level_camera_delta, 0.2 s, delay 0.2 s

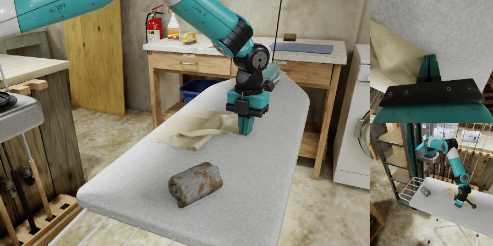R 155 338 707, 0 100 0, 83 0 -56, 2. Camera 1231, -1 41 91, 100 2 0

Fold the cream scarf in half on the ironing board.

R495487503500505500498
